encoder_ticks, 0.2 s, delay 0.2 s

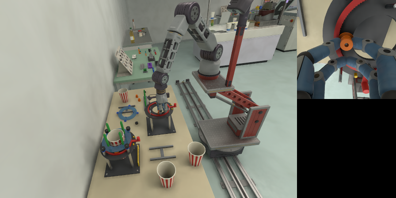R joints -36 41 108 -1 30 120, 666 314 183, 1 0 -100, 12 -99 0, 13, tips 18 -14 146, 18 15 146, -18 5 143, -18 -6 143. Torso joints 501. Base. Camera 739 1102 830, 1 -83 -56, -99 6 -11
1638,2511,3282,2042,2394,3408,13,18,-14,146,18,15,146,-18,5,143,-18,-6,143,501,0,0,2048

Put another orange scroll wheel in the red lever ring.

1638,2510,3282,2042,2395,3408,14,18,-15,146,18,16,146,-18,6,143,-18,-7,143,501,0,0,2048
